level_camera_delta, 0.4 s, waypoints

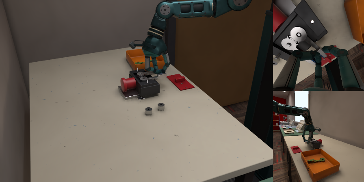R 70 473 992, 13 99 12, 76 -17 62, 5, tips 0 -4 144, 18 10 152, -7 4 148. Base. Camera 535, -2 49 87, 100 3 0

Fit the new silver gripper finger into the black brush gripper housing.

R499497500505500494527t503520484i455470449m527484475 B500500500
